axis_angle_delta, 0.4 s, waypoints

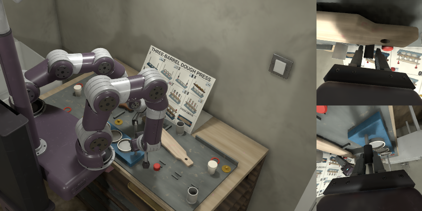R 322 -145 111, 33 63 -71, -88 47 0, 25. L 585 -92 44, 62 -34 -71, 47 88 0, 36. Base. Camera -467 -836 1226, 61 45 -65, 62 -78 4

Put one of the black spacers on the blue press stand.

right position: -0.1 0.0 -2.8; rotation: -0.69 -0.07 -0.72 0.4; gripper: 2.0
left position: 0.0 0.0 0.0
base: 0.0 0.0 0.0
